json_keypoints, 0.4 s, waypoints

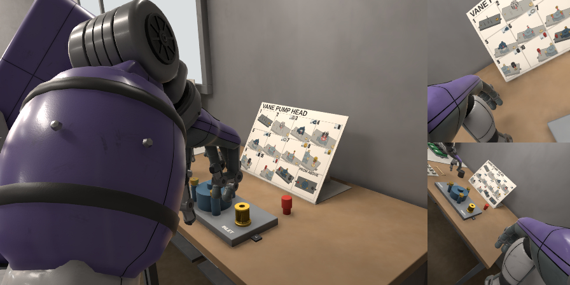R 331 -301 322, 1 0 -100, 91 42 1, 52, tips 15 13 124, 23 80 125, 6 81 125, -10 40 66. L 664 430 101, 0 0 -100, -97 -25 0, 54, tips 15 -12 124, 24 -81 126, 6 -81 126, -10 -40 66. Base. Camera 172 -638 517, 44 85 -30, 87 -48 -7
{"right": {"points": [329.9, -300.9, 441.8, 297.8, -316.0, 321.6, 363.3, -285.4, 322.0], "thumb": [15.1, 13.2, 124.4], "index": [23.1, 80.3, 125.4], "middle": [5.7, 80.6, 125.5], "ring": [-9.8, 40.3, 65.8]}, "left": {"points": [663.3, 430.3, 220.6, 627.8, 420.8, 100.5, 699.5, 439.7, 100.7], "thumb": [14.9, -12.0, 124.4], "index": [23.6, -81.2, 125.7], "middle": [5.9, -81.3, 125.7], "ring": [-9.9, -40.0, 65.9]}, "base": [0.0, 0.0, 0.000]}

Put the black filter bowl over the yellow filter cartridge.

{"right": {"points": [331.7, -299.7, 441.6, 299.3, -315.1, 321.4, 365.1, -284.3, 321.8], "thumb": [15.4, 12.4, 124.5], "index": [23.2, 80.4, 125.4], "ring": [-9.8, 40.7, 65.3]}, "left": {"points": [664.8, 431.1, 219.4, 629.0, 421.4, 99.4, 701.0, 440.3, 99.4], "thumb": [14.9, -12.2, 124.4], "index": [23.6, -81.3, 125.7], "ring": [-9.9, -40.0, 66.0]}, "base": [58.8, 39.1, -0.005]}
